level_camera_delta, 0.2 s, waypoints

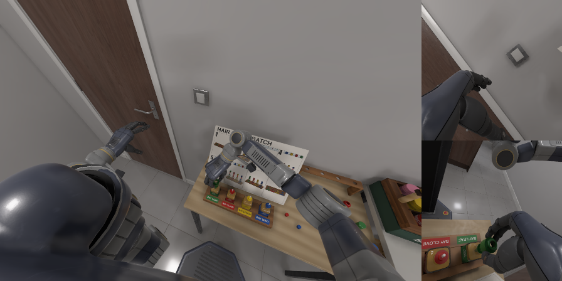R 25 594 286, 0 100 0, -85 0 -52, 23, tips 16 29 124, 24 66 125, 6 67 125, -10 43 56, -22 41 51. L -286 439 402, 27 71 66, -27 71 -65, 96, tips 15 12 123, 21 -106 124, 4 -106 125, -13 -107 122, -28 -104 102. Base. Camera 731, 0 74 67, 100 0 0

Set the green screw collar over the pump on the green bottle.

R501511501500500501485t501511497i499494498m500494498r500499500l500500500 L501500500500500500500 B500500500
